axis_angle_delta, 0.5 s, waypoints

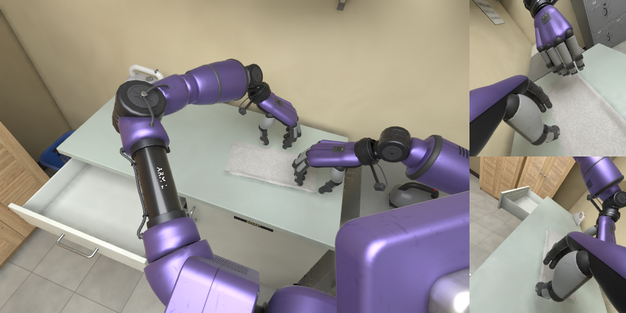R 658 167 974, -1 3 -100, 12 99 3, 61, tips 27 37 218, 36 124 220, 7 125 219, -22 126 213, -48 128 191. L 830 354 970, 0 -3 -100, -19 98 -3, 60, tips 27 -38 218, 36 -124 219, 7 -125 219, -21 -125 213, -48 -131 191. Camera 6 308 1807, 62 18 -77, 34 -94 6

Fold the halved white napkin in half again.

right position: -0.3 6.1 -0.3; rotation: -0.04 -0.06 1.00 5.3; gripper: 5.6; thumb: 0.0 0.4 0.0; index: 0.0 -0.1 -0.1; middle: 0.0 -0.1 -0.1; ring: 0.0 -0.3 0.0; little: 0.0 0.0 0.0
left position: 0.0 -0.2 -0.2; rotation: 0.25 -0.03 -0.97 2.4; gripper: 5.5; thumb: 0.0 -0.5 0.0; index: 0.1 0.3 0.0; middle: 0.0 0.2 0.0; ring: 0.0 0.1 0.0; little: 0.0 0.4 0.0
